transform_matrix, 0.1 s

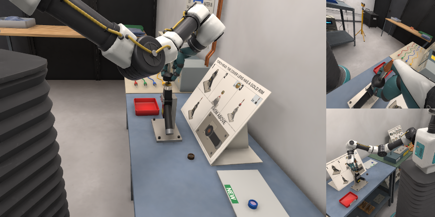R 480 -356 233, -27 17 -95, 51 86 1, 35, tips 15 22 124, 24 71 126, 6 72 125, -10 43 56, -22 42 51. Base. Camera -329 -638 507, 84 31 -43, 37 -93 6
matrix: -0.812 0.515 -0.274 0.480 0.486 0.857 0.171 -0.356 0.323 0.006 -0.946 0.233; gripper: 0.035; thumb: 0.015 0.022 0.124; index: 0.024 0.071 0.126; middle: 0.006 0.072 0.125; ring: -0.010 0.043 0.056; little: -0.022 0.042 0.051
base: 0.000 0.000 0.000

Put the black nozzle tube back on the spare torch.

matrix: -0.812 0.515 -0.274 0.480 0.486 0.857 0.171 -0.355 0.323 0.006 -0.946 0.228; gripper: 0.020; thumb: 0.018 0.039 0.120; index: 0.023 0.061 0.123; middle: 0.006 0.068 0.124; ring: -0.011 0.044 0.055; little: -0.021 0.041 0.052
